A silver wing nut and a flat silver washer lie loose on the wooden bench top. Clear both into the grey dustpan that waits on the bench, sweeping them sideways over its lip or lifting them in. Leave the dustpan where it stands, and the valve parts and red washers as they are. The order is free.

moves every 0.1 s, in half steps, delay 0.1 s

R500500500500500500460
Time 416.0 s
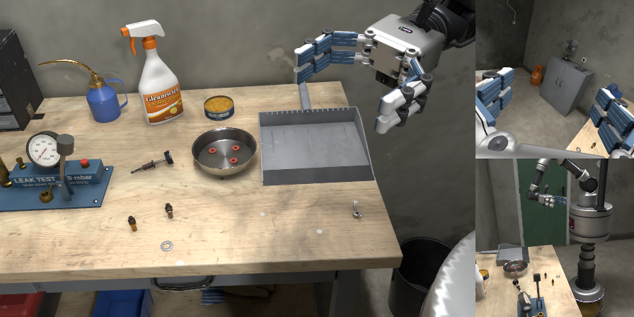C540 R517569361423506437436493577120e568492363

R495502502502498496460
R485506504506494492460
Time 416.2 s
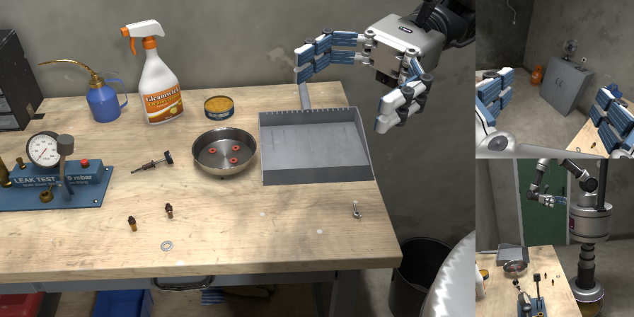C540 R517569361423507437436493577118e568492363

R471512506510492483460
R460520510514490475460
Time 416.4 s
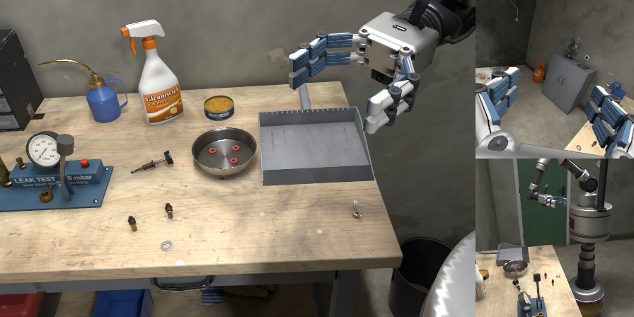C540 R515570362425511435434493575105e566492363

R451526510513488471460
R445530514515490467460
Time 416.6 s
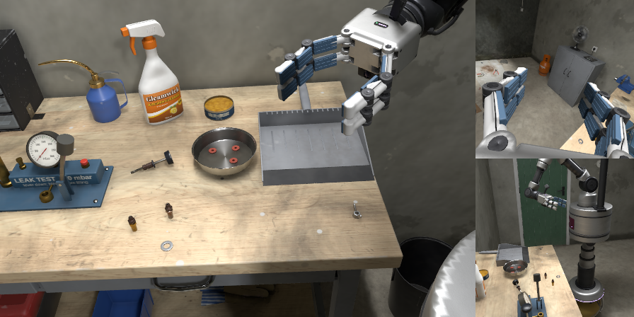C540 R511572363429521433431496572086e563490361

R440536514516492466460
R439540514517496464465
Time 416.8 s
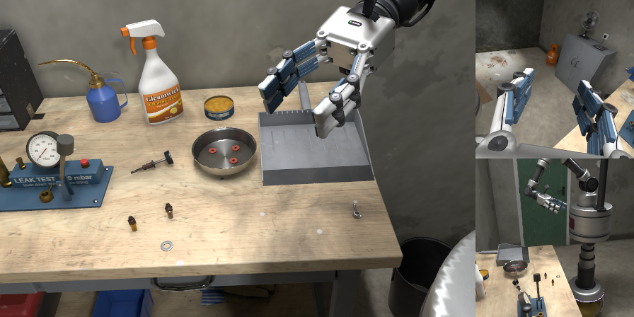C540 R505576364435533432428501569067e558489359

R436544515517498464500
R433546515517502464500
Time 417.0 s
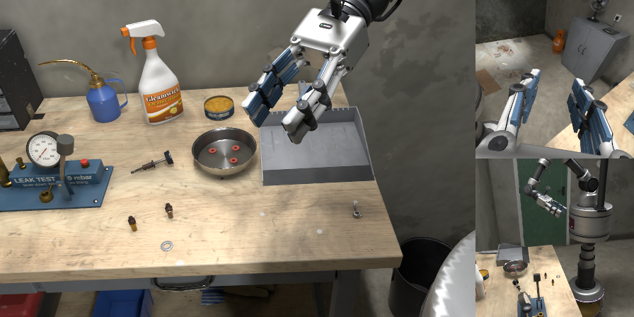C540 R498580365441545433427507568049e552489358

R433550515518506466500
R432554515518508466500
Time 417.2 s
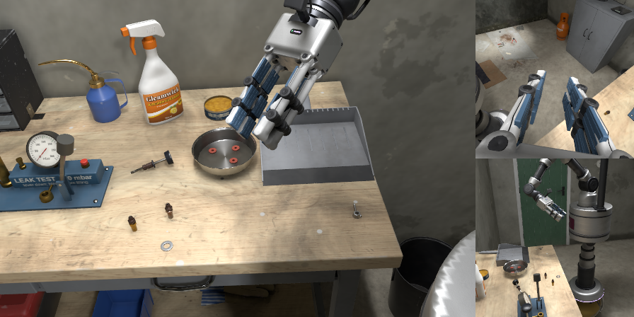C540 R492585367448556436428512569037e547489356

R431558516518512466500
R428560517519516469500
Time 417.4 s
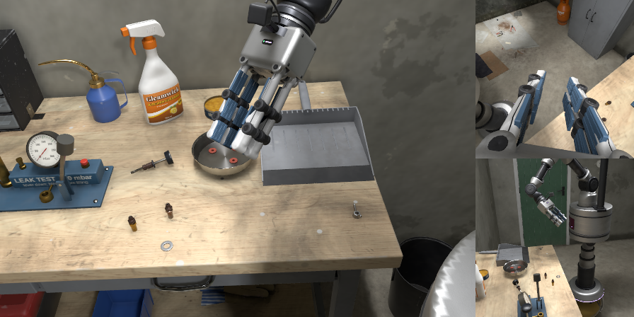C540 R485591368453566441432516571037e542490355

R428564517520520472500
R431566516519522473500
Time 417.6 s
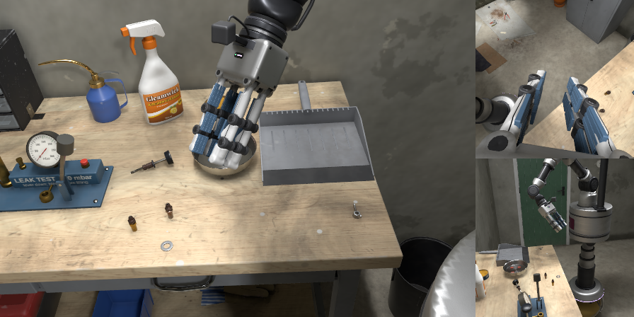C540 R477597370458574448438518576037e536491353

R431570516519524473500
R430572518520528476500
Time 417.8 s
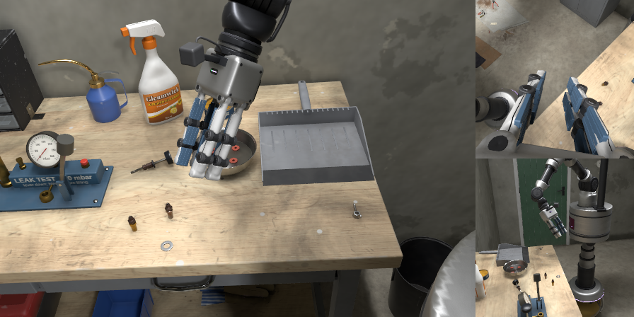C540 R470604372462581456446519582037e530494352

R430576518520530481500
R435576516520532485500
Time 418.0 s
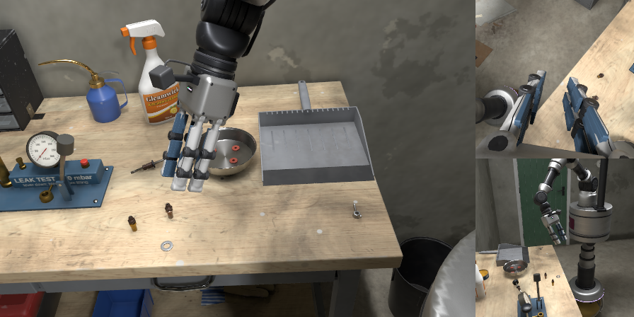C540 R463612374465587465456518588037e524497351

R437580517519534487500
R439582518519534491500
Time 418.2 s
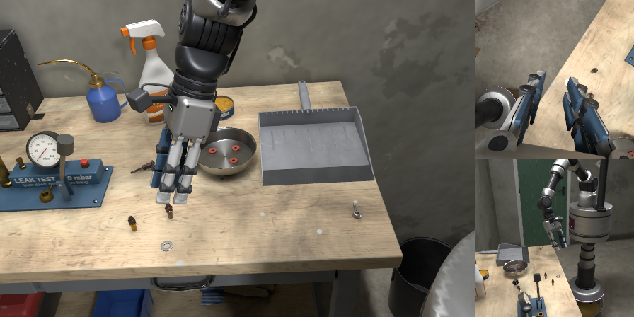C540 R456620375467591475467514593037e518502350

R446582517519534493500
R454582514515534496500
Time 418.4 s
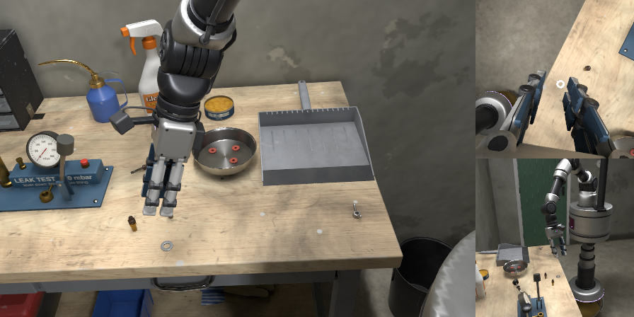C540 R449628377468593485478508597037e513507349

R467572509512530497500
R482560505510524498500
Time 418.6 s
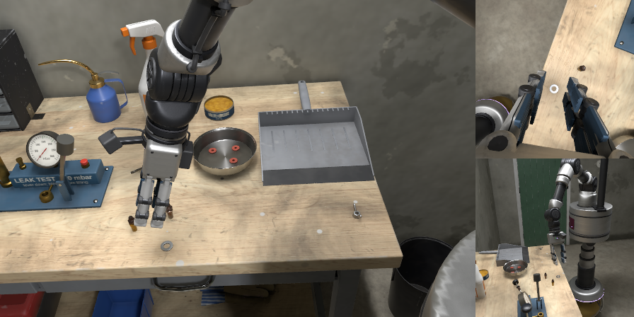C540 R445636378468594493490504599037e508513347

R494538504507516499500
R499518502
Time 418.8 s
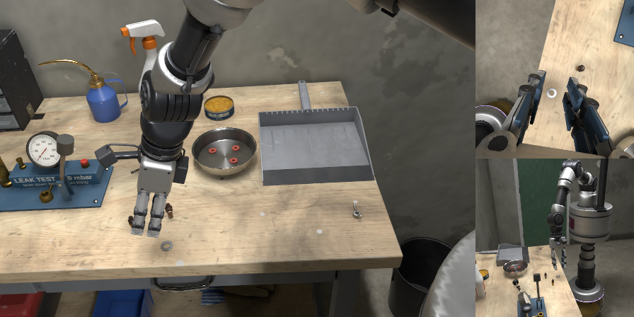C540 R443642379469595499498501600037e505517347

hold
hold
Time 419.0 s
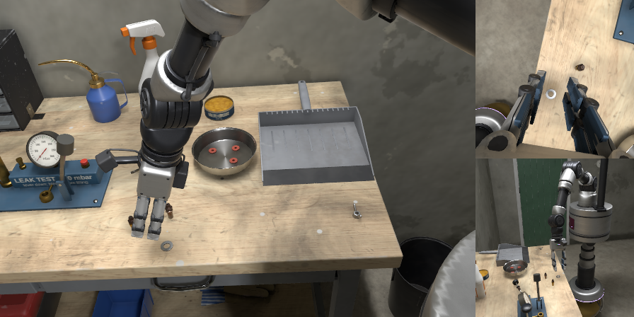C540 R443643379468595500499500600037e504518346

R502504501
R503516503
R503530503
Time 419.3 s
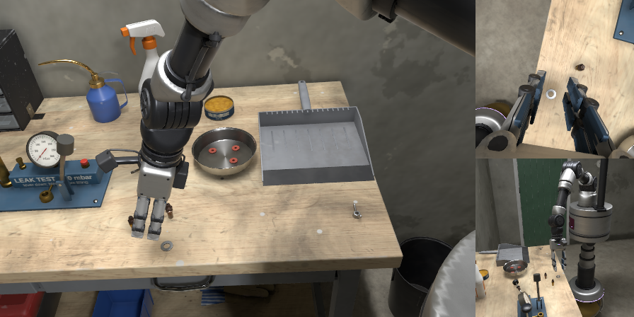C540 R443643379468595500499500600037e504519346

R501538503
R501540503
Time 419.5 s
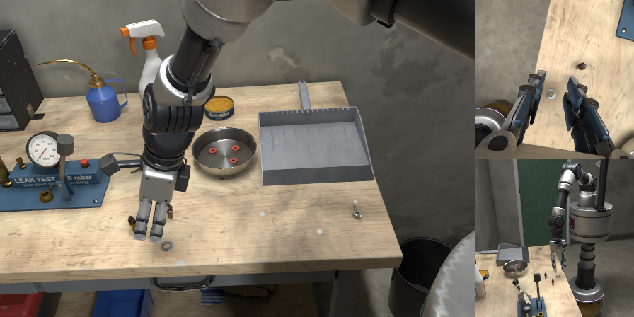C540 R443646379469595500499500600037e504521347

R502538501
R500534500
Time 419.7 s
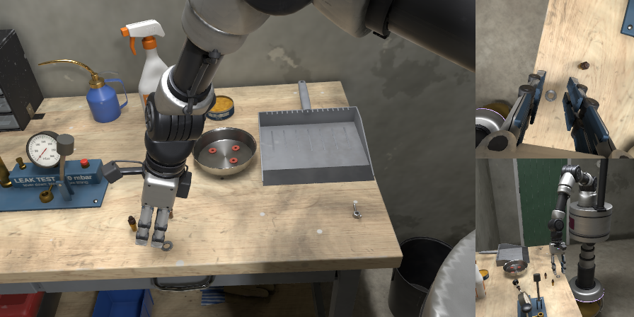C540 R443650379469595500499500600037e503524348

R500528500
R500524500
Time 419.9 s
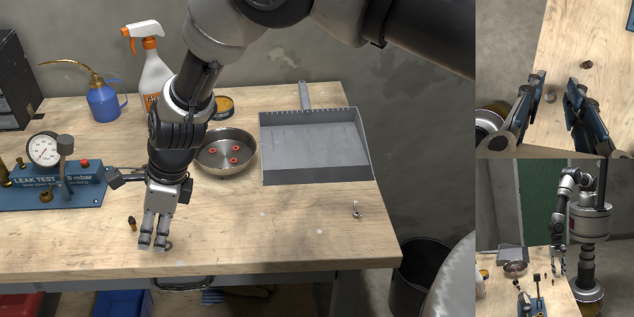C540 R444654380469595500499500600037e502527348

R499516502
R500512500
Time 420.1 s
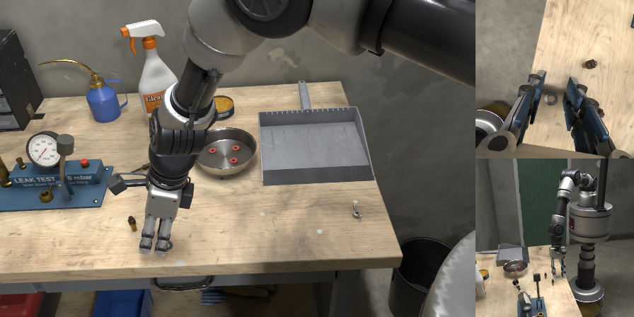C540 R443656379469595500499500600037e502529349

hold
R500508500
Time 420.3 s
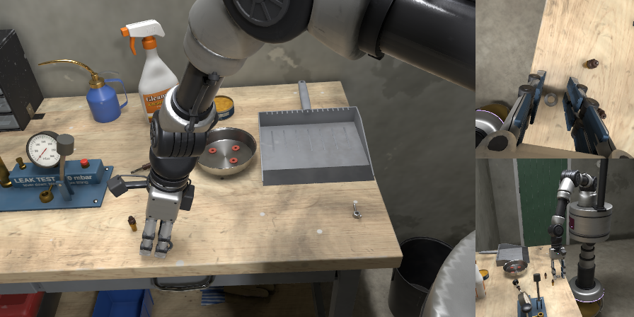C540 R444657380468595500499500600037e502530349

R500508500500500500485
hold
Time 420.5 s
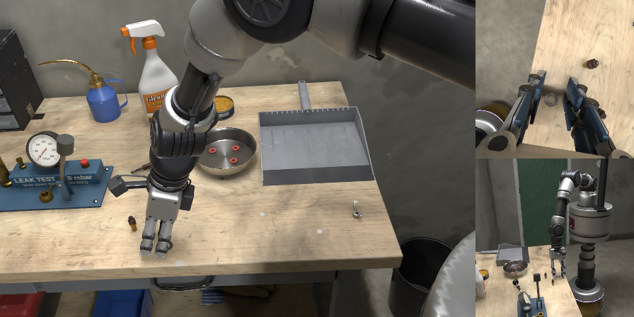C540 R443657380469595500499500600037e502530349

hold
hold
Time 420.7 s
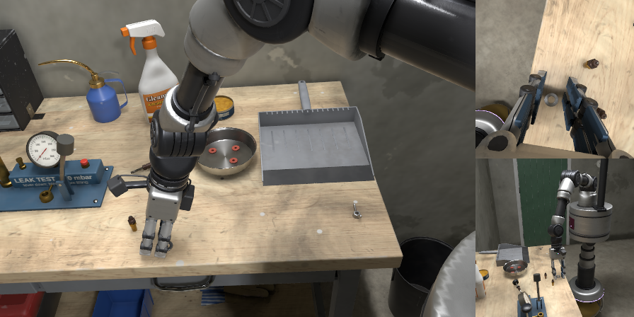C540 R444657379469595499499500600032e502530349

hold
hold
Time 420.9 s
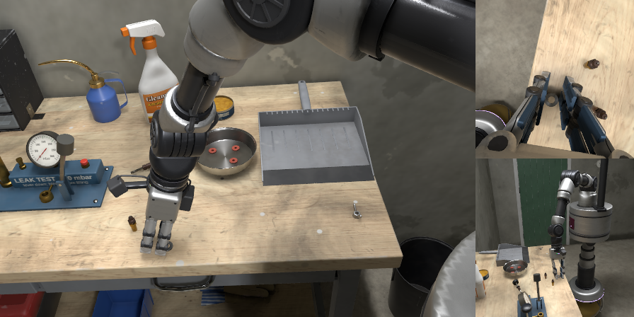C540 R443657379469595499499500600023e502530349

R501506503
R501498503
R501486503
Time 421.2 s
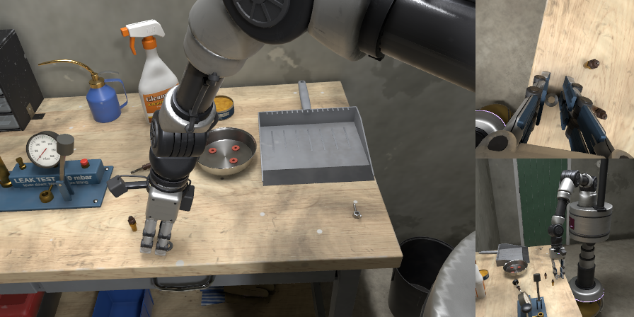C540 R443657379469595499499500600023e502530349

R500464500
R501446498
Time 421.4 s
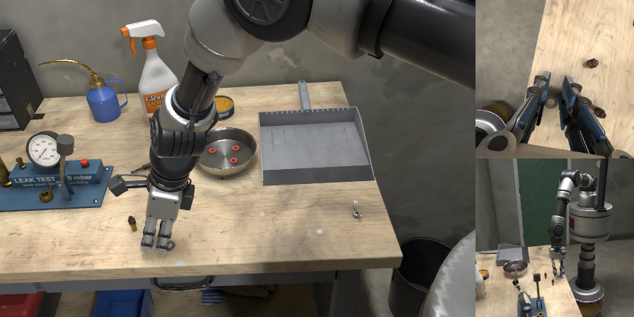C540 R444656380469595500499500600022e502529349

R498438499
R500446500
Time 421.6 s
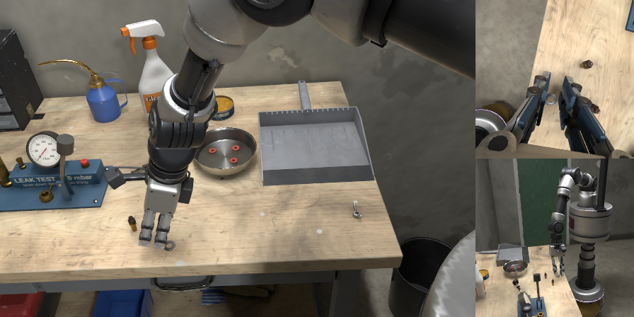C540 R444651379468595500499500600022e503525348

R500466500
hold
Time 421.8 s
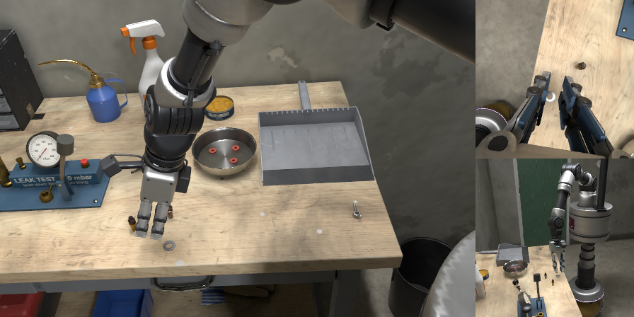C540 R443645380468595500499500600022e504520347

hold
hold
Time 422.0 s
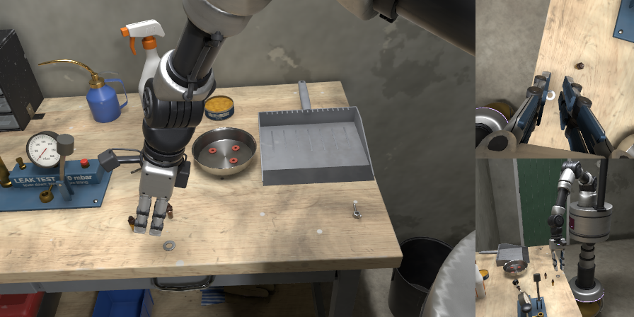C540 R444643379468595500499500600022e504519347

hold
R504522502500500500515
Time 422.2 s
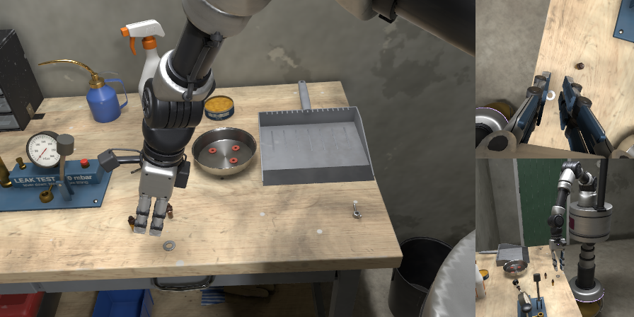C540 R444643379468595500499500600022e504519347

R506542501
R506550501
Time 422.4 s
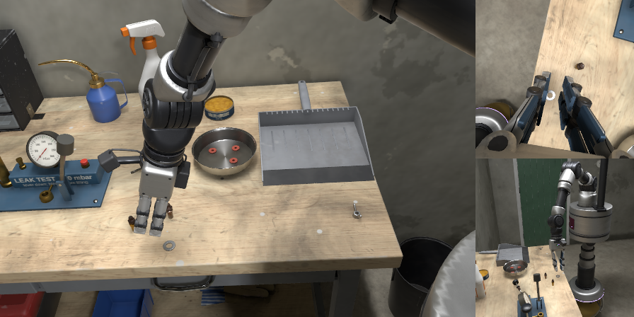C540 R444645380468595500499500600022e504520347

R504542502
R504534500
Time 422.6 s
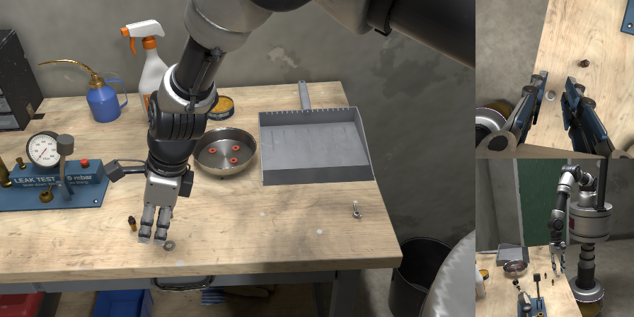C540 R444650380469595500499500600035e503524348

R503526499
R500516500
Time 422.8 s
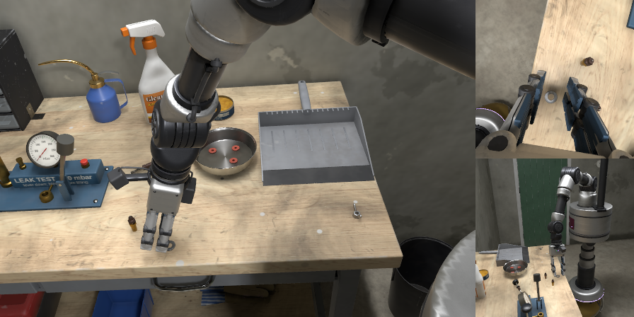C540 R445654380469595500499500600037e503527349

hold
hold
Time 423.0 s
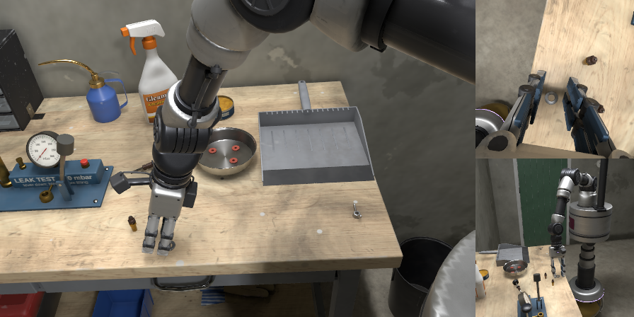C540 R445656380469595500499500600037e503528349

hold
R500504500
R498508499
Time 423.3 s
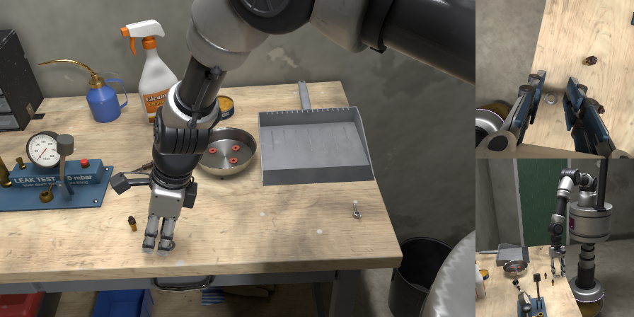C540 R445656380468595500499500600037e503528349

R498510499
R498508499
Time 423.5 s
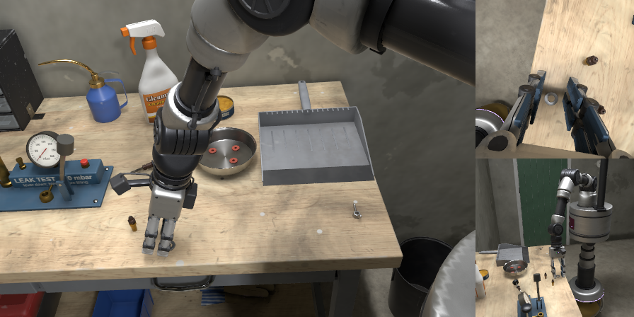C540 R445656380468595500499500600037e502529349

hold
hold
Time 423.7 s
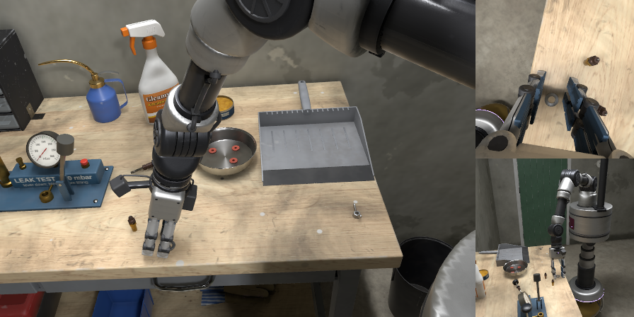C540 R445657379468595500499500600037e502530349

R500502500500500500485
hold
hold
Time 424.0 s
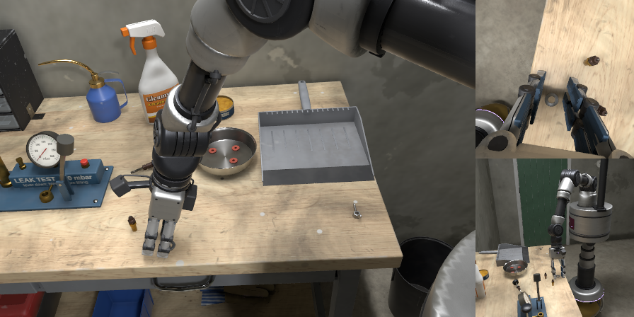C540 R445657379469595500499500600037e502530349

hold
hold
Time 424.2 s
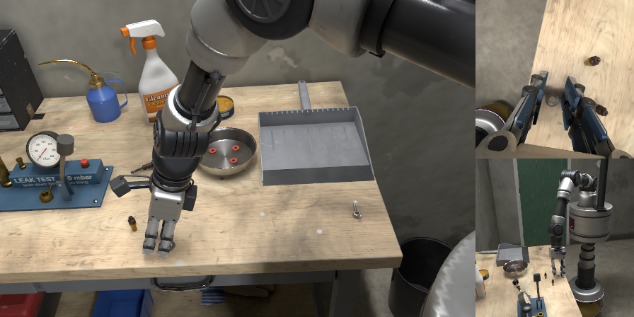C540 R445657379469595499499500600027e502530349

R499502502
R499500502
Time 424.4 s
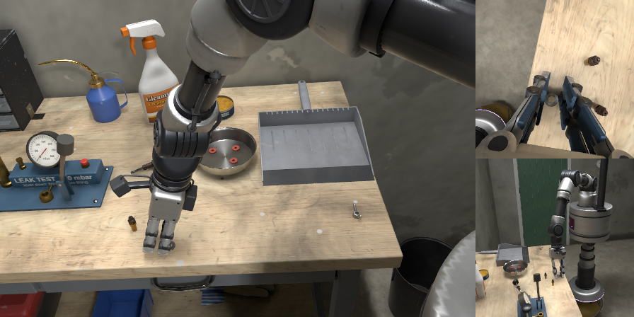C540 R445657379469595499499500600023e502530349

R499498502
R499492502
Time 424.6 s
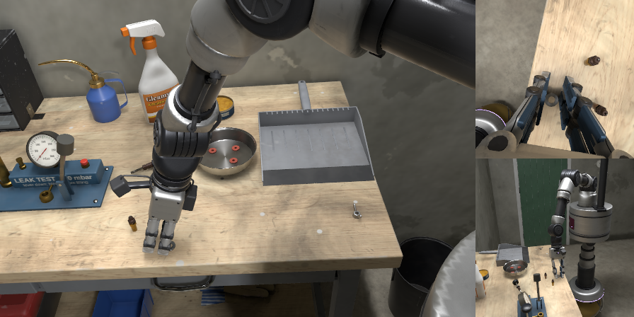C540 R445657379469595499499500600023e502530349

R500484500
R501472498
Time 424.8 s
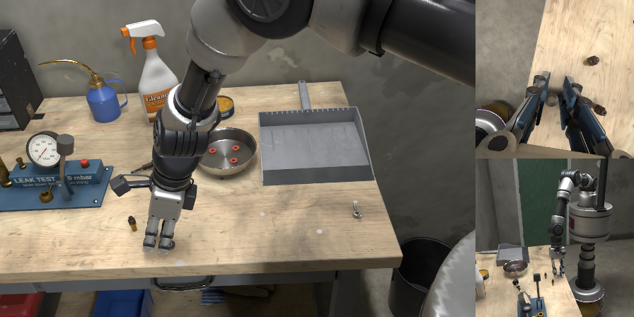C540 R445657380469595500499500600023e502529349

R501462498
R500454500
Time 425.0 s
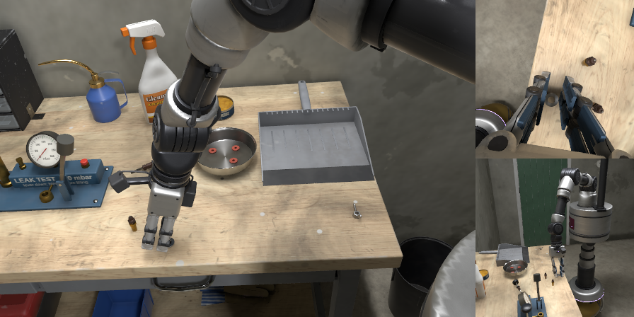C540 R445654379468595500499500600024e503527349

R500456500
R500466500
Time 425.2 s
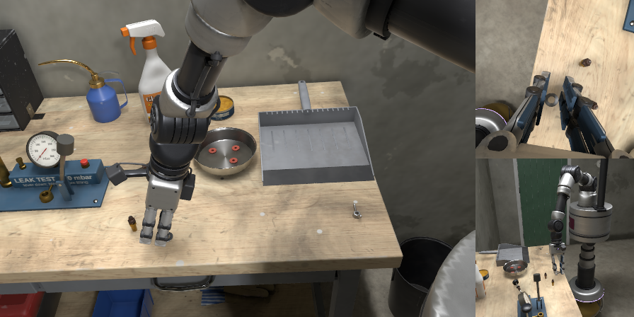C540 R445649379468595500499500600024e504523348

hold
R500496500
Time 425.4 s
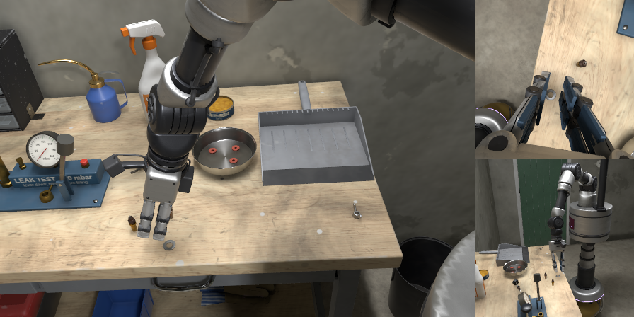C540 R445645380468595500499500600024e504520347

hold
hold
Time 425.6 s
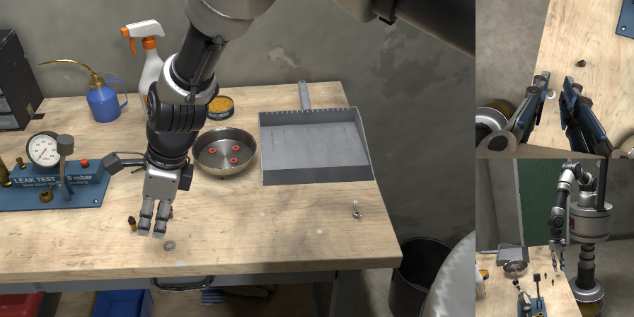C540 R445645379469595500499500600024e504520347

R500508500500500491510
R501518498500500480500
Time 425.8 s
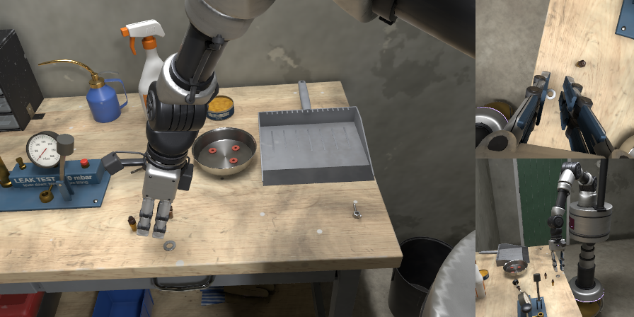C540 R445645380469595500499500600022e505519347

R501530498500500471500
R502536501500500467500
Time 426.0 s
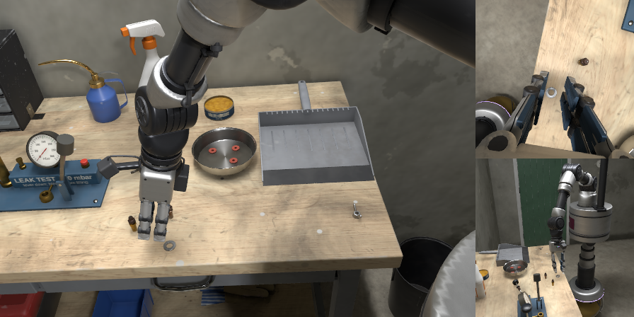C540 R445647379477597499499500600032e503522347

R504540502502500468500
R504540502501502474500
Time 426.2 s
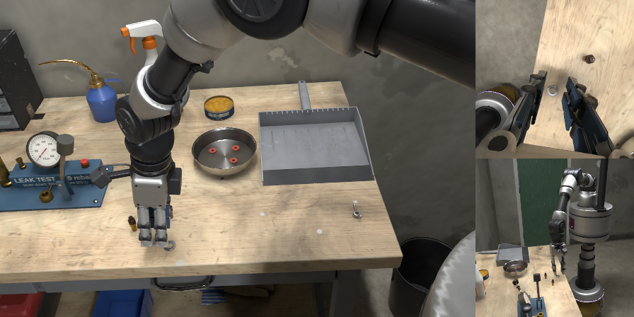C540 R445651380489599499499501600034e500528346

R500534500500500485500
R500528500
